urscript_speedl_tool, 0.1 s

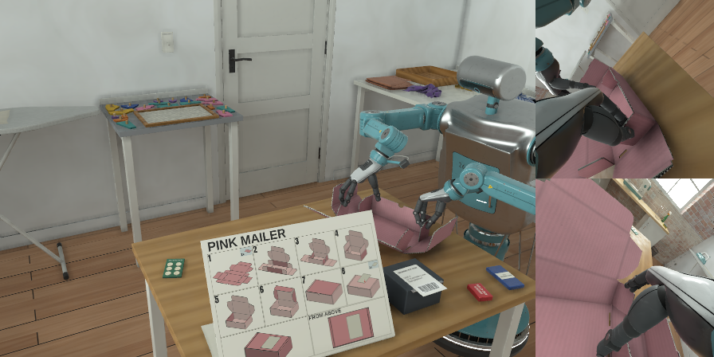R 315 701 1411, 4 100 1, -97 4 -22, 96, tips 15 -12 123, 21 104 125, 4 106 125. L 510 743 1330, -14 98 -14, 70 0 -71, 0, tips 14 -41 124, 17 -53 125, 4 -53 124. Base. Camera 801, 1 41 91, 100 -1 0

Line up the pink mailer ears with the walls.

speedl(in_tool([-0.021, 0.023, -0.006, 0.09, 0.00, -0.53]), a=5) # right
rq_move(0) # right
set_thumb([0.000, 0.000, 0.000]) # right
set_index([0.000, 0.000, 0.000]) # right
set_middle([0.000, 0.000, 0.000]) # right
speedl(in_tool([0.000, 0.000, 0.000, 0.00, 0.00, 0.00]), a=5) # left
rq_move(255) # left
set_thumb([0.000, 0.000, 0.000]) # left
set_index([0.000, 0.000, 0.000]) # left
set_middle([0.000, 0.000, 0.000]) # left
set_base([0.000, 0.000, 0.00])
